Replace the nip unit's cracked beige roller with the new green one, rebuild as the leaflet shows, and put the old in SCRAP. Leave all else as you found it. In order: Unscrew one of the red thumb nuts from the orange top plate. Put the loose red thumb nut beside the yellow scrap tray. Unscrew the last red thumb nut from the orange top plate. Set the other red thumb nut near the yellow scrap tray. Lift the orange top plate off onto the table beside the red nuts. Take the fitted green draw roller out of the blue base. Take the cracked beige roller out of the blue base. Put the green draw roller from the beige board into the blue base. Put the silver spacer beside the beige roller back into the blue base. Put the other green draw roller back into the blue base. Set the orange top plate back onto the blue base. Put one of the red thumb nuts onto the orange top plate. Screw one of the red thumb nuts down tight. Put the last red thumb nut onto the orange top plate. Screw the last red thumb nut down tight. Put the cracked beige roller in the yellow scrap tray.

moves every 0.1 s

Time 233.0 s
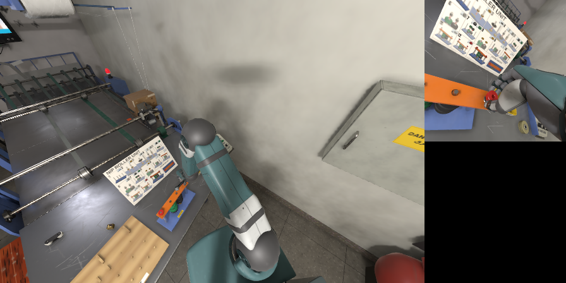C544 R453700369500600500439500579022t516528625i524564625m506565626e491563326

R500503500
R500502500
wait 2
Rt500506499m500496499
Rt500502500i500499500m500499500
Rt500499500i500501500m500501500
Rt500497500i500504500m500503500
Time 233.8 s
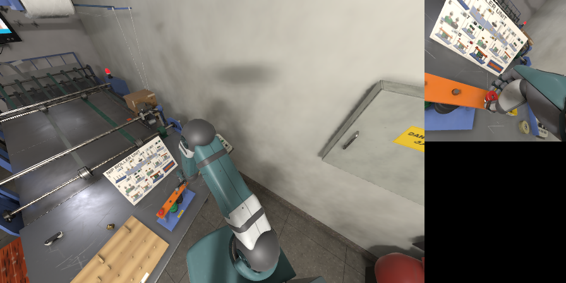C544 R453700369500600500439500579024t515526625i524564625m506566626e490564326

Rt500495500i500506500m500505500
Rt500484499i500516500m500517499
Ri500516500m500516499
Rt500490499
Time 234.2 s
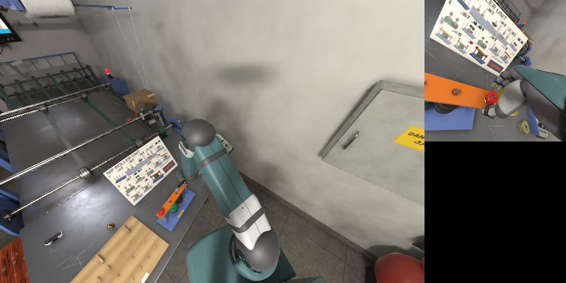C544 R453700369500600500439500579054t515512624i524580626m506581625e490564326

hold
hold
hold
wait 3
R497500506
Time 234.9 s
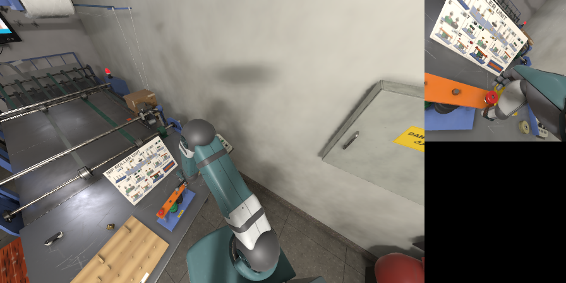C544 R453700369500600500439500579058t515511624i524583625m506583625e490564326

R494500510
R490500507500499500500
R487500501500498501500
R482499503501498501500
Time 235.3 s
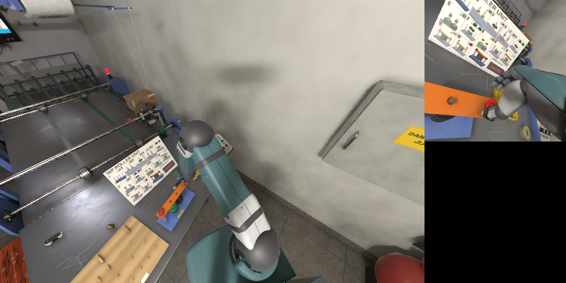C544 R449700371500600500438500578059t515510624i524583625m506583625e489565326

R481499510500498500500
R485499518500500500500
R492500522t499506500
R504500522501503500500t496508500
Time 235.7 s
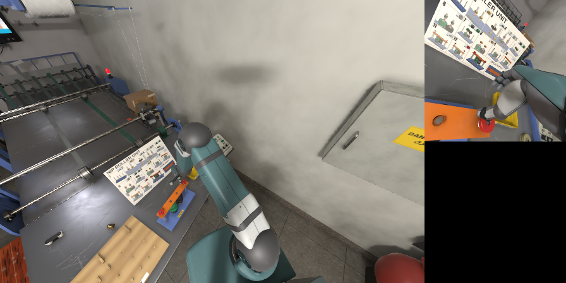C544 R444700378500600500438500579061t523507624i524583625m506583625e488568328

R515500517500504500500t492508500
R521501507500504500500t488504500
R522501495t490499500
R516501484t493496500
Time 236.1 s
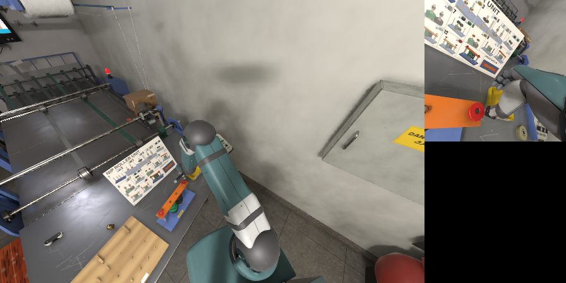C544 R451700379500600500442500581052t511516624i524583625m506583625e491567329

R506500479500499500500t497496500
R495501480500497500500t500495500
R486500485500495500500t504495501
R481500494500496500500t508497501
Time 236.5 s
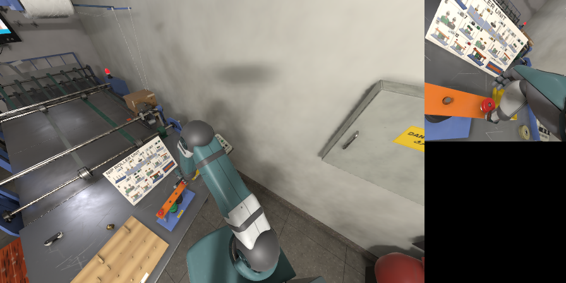C544 R449701372500600500438500578062t505506624i524583625m506583625e489566327

R478500504500497500500t511501501
R483500515500500500500t511506501
R491499523t508511501
R504499523500503501500t502513500
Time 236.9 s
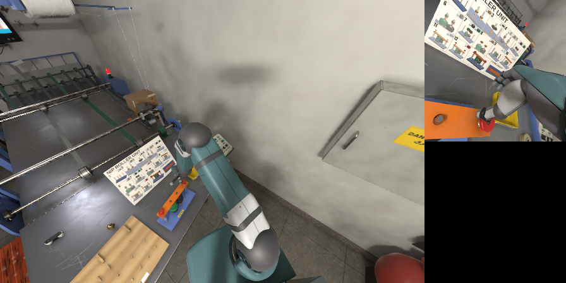C544 R444700378500600500438500578062t524506625i524583625m506583625e488568328

R514500518500504501500t496512500
R521501506500504500500t493506500
R521501496500503500500t491501500
R515501485500501500500t492496500
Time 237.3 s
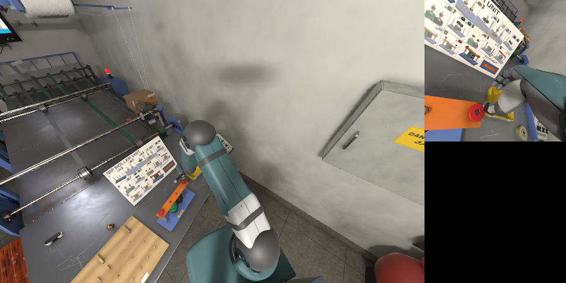C544 R451700380500600500443500582046t516522624i524583625m506583625e491567329

R508501479500498500500t494491500
R497502478500496500500t498488501
R487501482500495500500t503485501
R480501491500496500500t510488501
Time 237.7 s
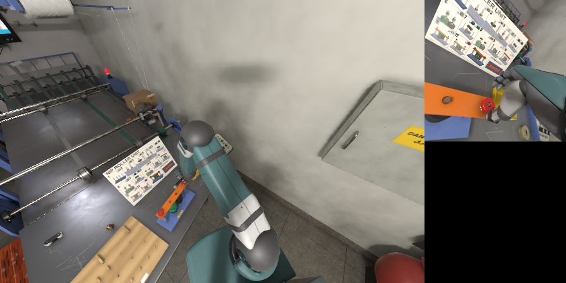C544 R448701372500600500438500578061t505507623i524583625m506583625e489566327

R477500503500497500500t514496501
R484500515500500500500t512503501
R493500523500502500500t507506501
R505500522500504501500t502508500
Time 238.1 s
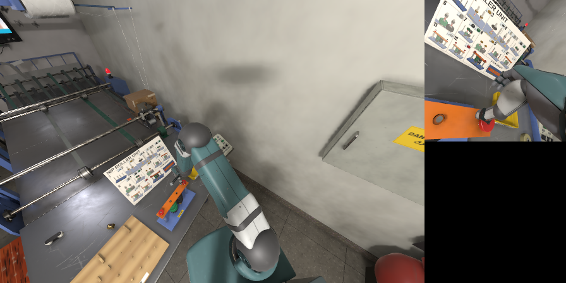C544 R444701378500600500438500579065t525503624i524583625m506583625e488568328

R514500517500504500500t496510500
R520501507500504500500t491508500
R522501497t488501500
R518502485t489495501
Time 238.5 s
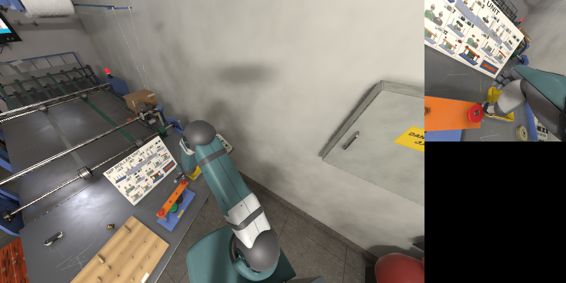C544 R451701380500600500442500582047t518521623i524583625m506583625e491567329

R508502478500498500500t491490501
R496502477500496500500t496487501
R486501482500495500500t502488501
R480501493500496500500t507492501
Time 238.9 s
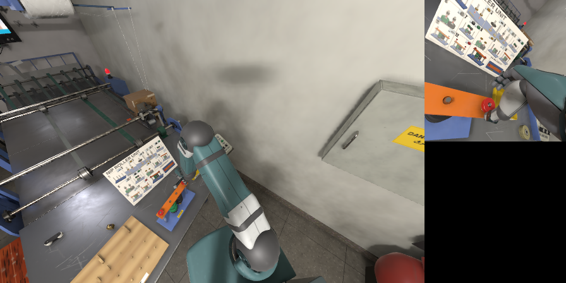C544 R450701373500600500439500579060t506508624i524583625m506583625e489566327

R478500504500497500500t509498501
R484500515500500500500t509503500
R492500522500502501500t507509500
R503500522500504501500t502513500
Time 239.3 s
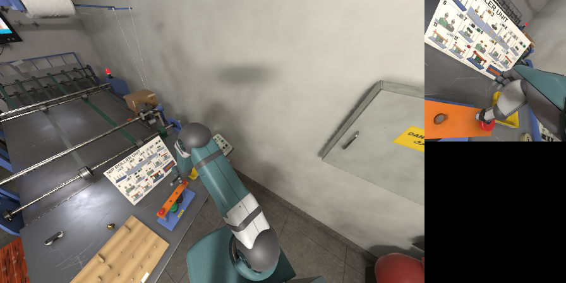C544 R444701378500600500439500579066t524503624i524583625m506583625e488568328

R513500518501504500500t495513500
R521500508500503500500t493509500
R523501498500503500500t490502500
R515501494t490497500
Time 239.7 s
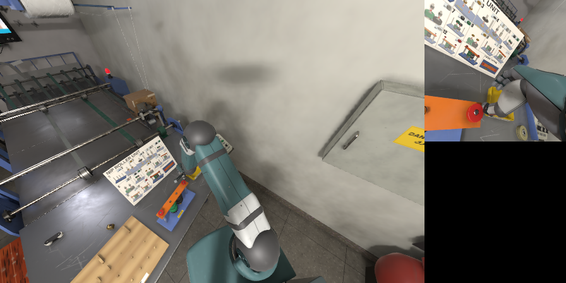C544 R451701380499600500443500582048t517520623i524583625m506583625e491568330

Rt492493501
R501501498t495491501
Rt498492501
R501500499t500494500
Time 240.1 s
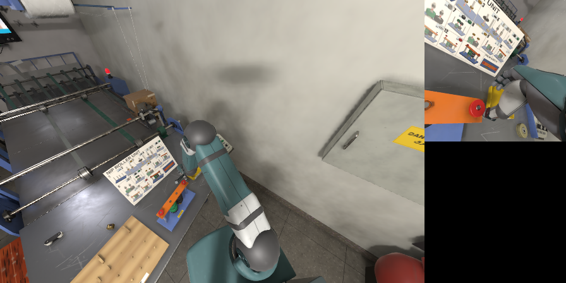C544 R452701379500600500443500582057t511511624i524583625m506583625e491568330

R502500493500499500500t503497500
R501500486500498500500t504500500
R498500484500497500500t504501500
R494500485500497500500t506500500
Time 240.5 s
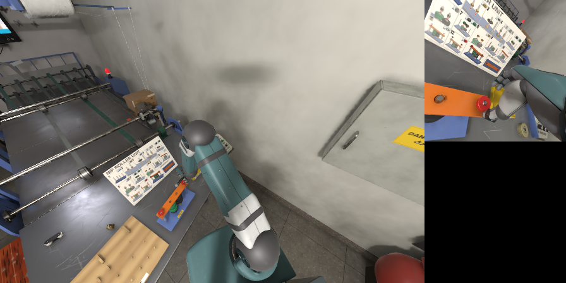C544 R451701374500600501440500580059t510509624i524583625m506583625e490566328

R489500488500497500500t507501500
R488500491500497500500t508502500
R497500493500499500500t507504500
R509500496500502500500t504505500
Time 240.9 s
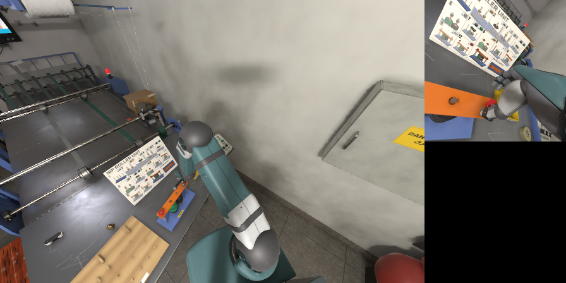C544 R450701371500600501438500578058t518510624i524583625m506583625e489566327

R517500510500505500500t499502500
R517500523500506500500t497500500
R506500524
R495500515t498500500
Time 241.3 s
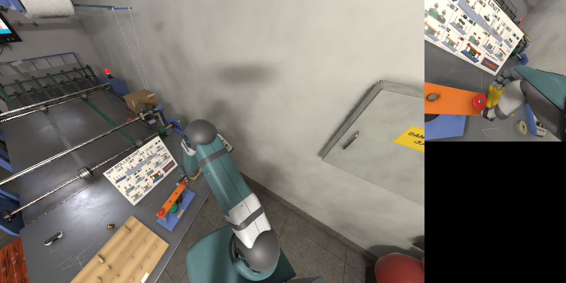C544 R454701377500600500443500582058t516511624i524583625m506583625e491567329

R493500501500499500500
R496500490500498500500
R497500486500498500500t503502501
R494500486500497500500t506502501
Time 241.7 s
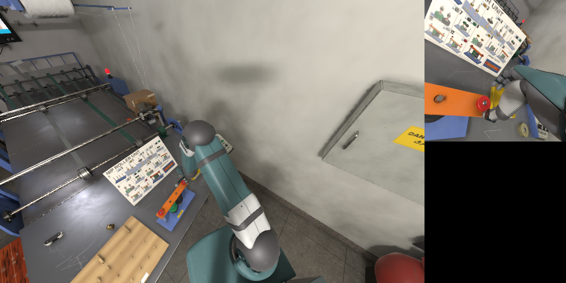C544 R451702374500600500440500580059t510509624i524583625m506583625e490567329

R489500488500497500500t507502501
R488500490500497500500t508504501
R497500492500499501500t508505500
R509500496500502501500t505506500
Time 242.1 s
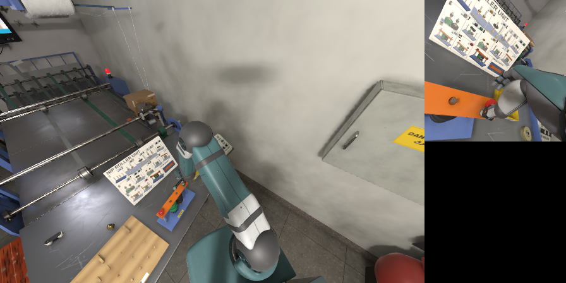C544 R450702371500600501438499579057t518511625i524583625m506583625e489566327

R517500510500505500500t500503500
R517500523500506500500t497499500
R506500524
R495500515t497500500
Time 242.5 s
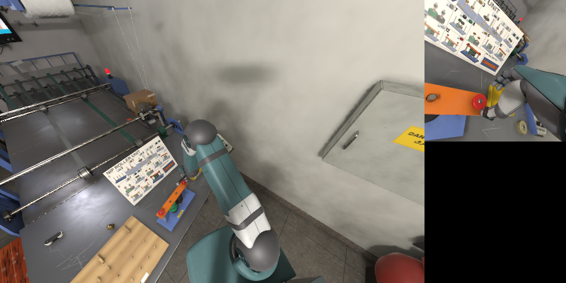C544 R453702378499600500443499582059t515510625i524583625m506583625e491567329

R493500501500499500500
R496499490500498500500t500502500
R497499486500497500500t503503500
R494500485500497500500t506501500
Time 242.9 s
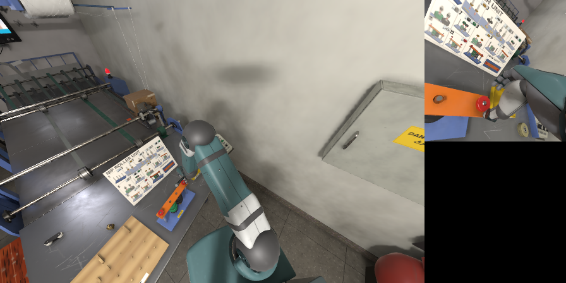C544 R451702375500600500440500580058t509510624i524583625m506583625e490567328

R489500487500497500500t508501500
R488500489500497500500t510502500
R497499492500499500500t511504500
R509500496500502500500t506505500
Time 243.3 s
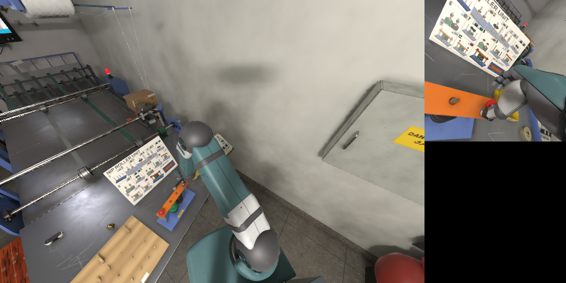C544 R450701371500600501438499579058t518511624i524583625m506583625e489566327

R518500510500505500500t500502500
R517500523500506500500t497500500
R506500524t496499500
R494500515
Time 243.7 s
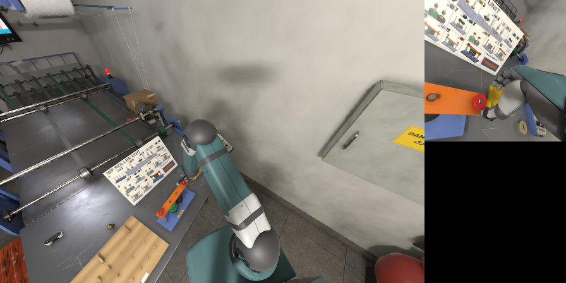C544 R454702377500600500443499582058t516510624i524583625m506583625e491567330

R493500501500499500500t498500500
R497499490500498500500
R497499485500497500500t502502501
R494500485500497500500t505500501
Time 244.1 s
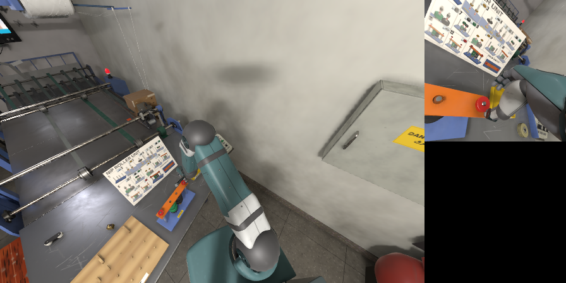C544 R451701375500600501440499580056t507513624i524583625m506583625e490567328

R489501486500497500500t508498501
R488500488500497500500t513498501
R497500490500499500500t518499502
R510500496500502500500t514504501
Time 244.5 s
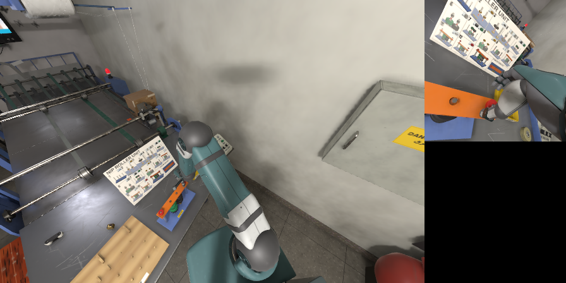C544 R450701371500600501438499578059t518509625i524583625m506583625e489566327

R518500511500505500500t503503500
R518500524500507500500t496501499
R506500524
R494500514500501500500t495501500
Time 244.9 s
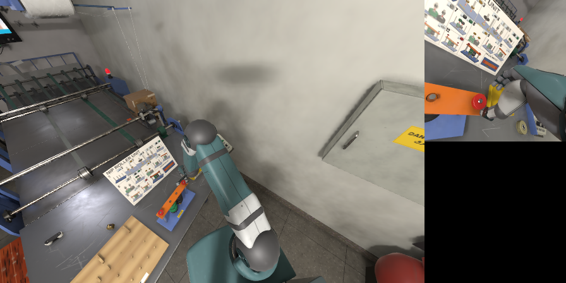C544 R453702378500600500443500582059t516510624i524583625m506583625e491567329

R493500500500499500500
R497499491500498500500
R497500487500498500500t503504500
R493500486500497500500t504503500
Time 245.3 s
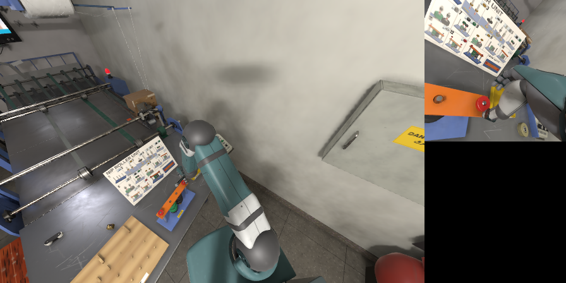C544 R451702375500600500441500581058t509510624i524583625m506583625e490567328

R489500487500497500500t506503500
R488500489500497500500t510503500
R497500490t515503501
R508500496500502500500t511506500
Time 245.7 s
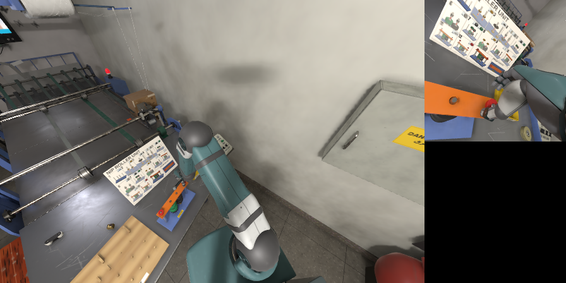C544 R450701371500600500438500578057t517511624i524583625m506583625e489566327

R517500511500505500500t503503500
R518500524500506500500t498499500
R506500524t495499500
R494500515
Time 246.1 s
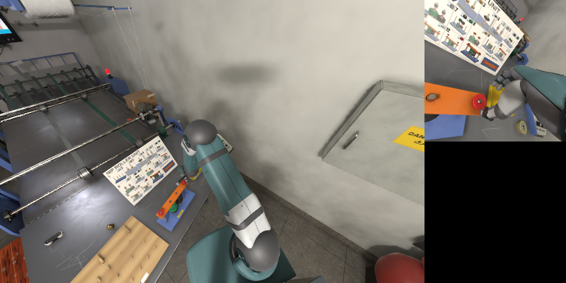C544 R453702378500600500443500582058t516510624i524583625m506583625e491567329

R493500500500499500500
R497499490501498500500
R497499486501498500500
R493500486500497500500t504502501
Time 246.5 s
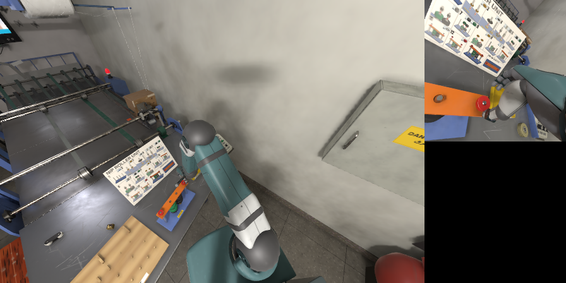C544 R452701375500600501441499581058t511510624i524583625m506583625e490567329

R489500487500497500500t506502501
R488500489500497500500t509502501
R497500492500499500500t509505501
R508500494t507506500
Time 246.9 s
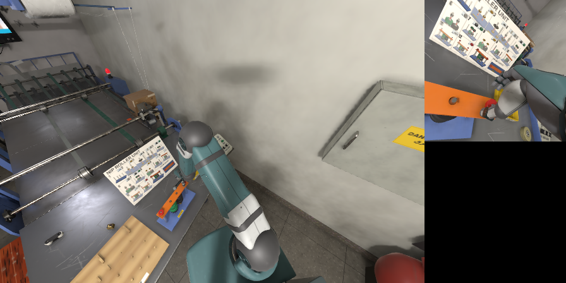C544 R450701371500600501438500578057t517511625i524583625m506583625e489566327

R511500496502498499500t501502500
R506500496504494497500t498499500
R502500497506489494500t496498500
R501500497506487493500
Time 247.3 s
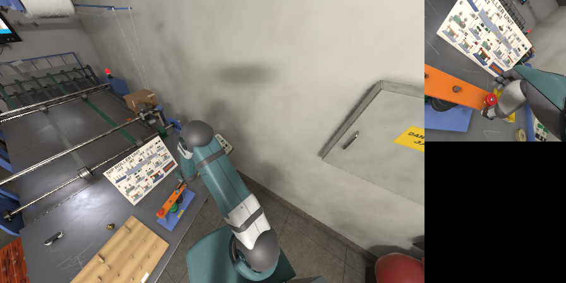C544 R452702370505600507430499571057t516511625i524583625m506583625e489565327

R501500498504491495500
hold
hold
hold
